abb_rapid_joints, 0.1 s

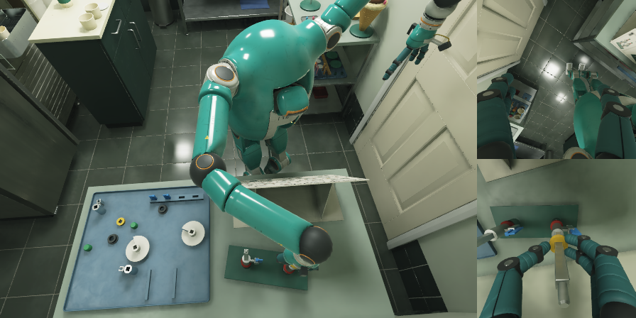R joints 85 60 -65 65 90 -94 -27, 570 -342 178, 0 0 -100, 64 77 0, 21, tips 0 -18 145, 12 21 146, -12 19 146. L joints 9 132 20 115 -43 88 -56, 300 321 360, 0 0 -100, 0 -100 0, 126, tips 0 75 145, 12 -74 147, -12 -74 147. Torso joints 484. Base. Camera 584 -516 939, -44 26 -86, 55 83 -3
T_ROB_R: MoveAbsJ [84.9,59.9,-65.0,64.9,90.4,-94.4,-27.5], vmax, fine, tool0;
T_ROB_R: g_MoveTo 20.7;
T_ROB_R: Set_thumb [0.0,-17.9,145.4];
T_ROB_R: Set_index [11.5,20.6,146.4];
T_ROB_R: Set_middle [-11.5,19.2,146.3];
T_ROB_L: MoveAbsJ [8.9,132.4,20.5,115.1,-43.5,87.7,-55.7], vmax, fine, tool0;
T_ROB_L: g_MoveTo 126.1;
T_ROB_L: Set_thumb [0.0,75.1,145.5];
T_ROB_L: Set_index [11.5,-74.1,146.5];
T_ROB_L: Set_middle [-11.5,-74.1,146.5];
Set_torso [484.3];
Set_base [0.0,0.0,0.0];

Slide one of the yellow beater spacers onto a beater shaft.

T_ROB_R: MoveAbsJ [84.7,59.8,-65.0,64.9,90.3,-94.2,-27.4], vmax, fine, tool0;
T_ROB_R: g_MoveTo 5.8;
T_ROB_R: Set_thumb [0.0,-6.7,141.3];
T_ROB_R: Set_index [11.5,9.6,143.2];
T_ROB_R: Set_middle [-11.5,10.7,143.6];
Set_base [-0.1,-0.1,0.0];
